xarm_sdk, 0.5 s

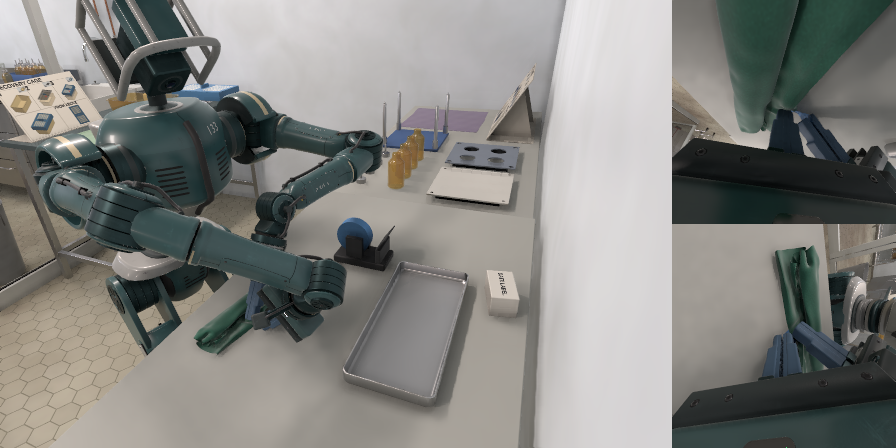R 416 -98 898, -71 -4 -70, -69 -9 71, 2. L 379 -100 900, 14 -56 -82, 97 24 0, 0. Base. Camera 933 -485 1440, -57 67 -48, 77 63 -5
right.set_servo_cartesian([415.8, -98.0, 897.6, 134.3, 2.0, -84.6])
right.set_gripper_position(12)
left.set_servo_cartesian([378.7, -99.9, 900.2, 179.7, 35.3, 103.8])
left.set_gripper_position(0)
base.move(0.0, 0.0, 0.0)

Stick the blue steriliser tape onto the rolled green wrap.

right.set_servo_cartesian([415.7, -98.1, 897.5, 134.3, 2.0, -84.7])
right.set_gripper_position(25)
left.set_servo_cartesian([378.3, -105.0, 895.9, 179.7, 35.4, 103.8])
left.set_gripper_position(15)
